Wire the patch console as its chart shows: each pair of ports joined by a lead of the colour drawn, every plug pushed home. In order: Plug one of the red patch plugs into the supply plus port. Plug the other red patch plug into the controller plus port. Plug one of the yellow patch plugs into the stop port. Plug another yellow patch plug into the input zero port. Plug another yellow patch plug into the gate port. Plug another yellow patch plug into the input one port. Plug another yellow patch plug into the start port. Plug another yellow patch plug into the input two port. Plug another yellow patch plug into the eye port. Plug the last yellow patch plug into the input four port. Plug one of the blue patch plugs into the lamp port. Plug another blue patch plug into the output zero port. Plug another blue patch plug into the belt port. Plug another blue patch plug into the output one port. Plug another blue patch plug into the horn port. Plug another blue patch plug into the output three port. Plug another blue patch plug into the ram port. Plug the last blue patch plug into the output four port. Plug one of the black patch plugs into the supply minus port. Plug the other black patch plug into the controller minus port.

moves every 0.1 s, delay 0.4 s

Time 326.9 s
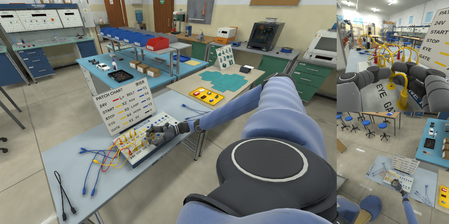C539 R465669394404513476476499597002t500485660i515508661m485511661e618572382 E456538

Rt500513492m500488494
hold
Rt500514491i500489493m500487493
Rt500512492i500491494m500489494
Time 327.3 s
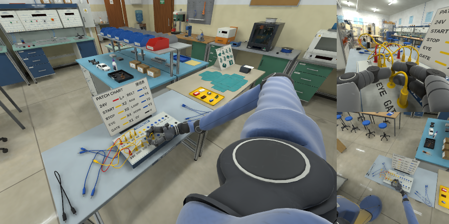C539 R465670394404513476476499597002t500485660i515508661m485511661e617572383 E456538

R500501498
R500504498501499500500t500512493
R500505498t500514491i500490493m500487493
R500506498500500500500t500515491i500489493m500486493
R500507498t500516490i500488492m500485492
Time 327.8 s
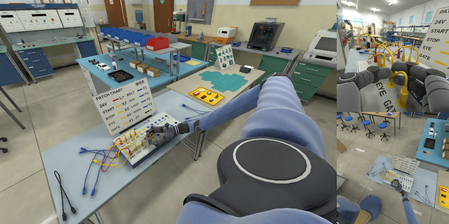C539 R465670394404513476476499597002t500485660i515508661m485511661e617572383 E456538

R500509498
R500498499
hold
hold
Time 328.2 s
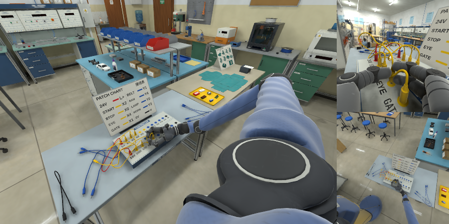C539 R465671394404513475475498597002t500486660i515508661m485511661e616573384 E456538

hold
hold
hold
hold
